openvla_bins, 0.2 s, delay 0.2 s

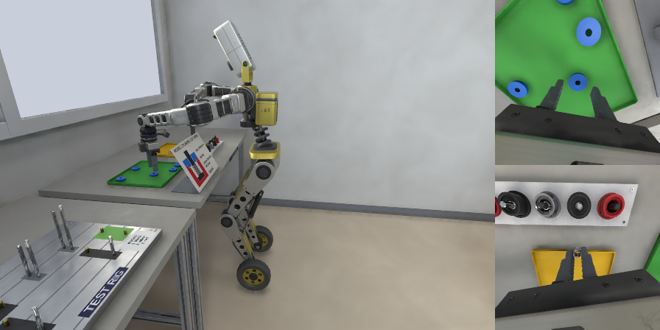R -315 -165 1481, -1 94 34, 10 34 -93, 14. L -427 6 1151, 0 94 34, 60 27 -75, 52. Base. Camera 449, 0 -94 -34

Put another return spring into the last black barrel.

146 130 125 128 128 128 27 128 128 128 128 128 128 121 128 128 128
